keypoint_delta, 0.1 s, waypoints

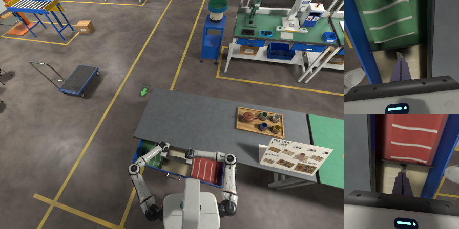R 40 1507 381, -5 100 1, -27 0 -96, 3. L -167 1506 442, 5 100 -1, 28 0 96, 3. Base. Camera 2284, -7 85 52, 100 8 0

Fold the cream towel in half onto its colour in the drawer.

R497507493499500496502500505 L498509491498500495501500504 B500500500
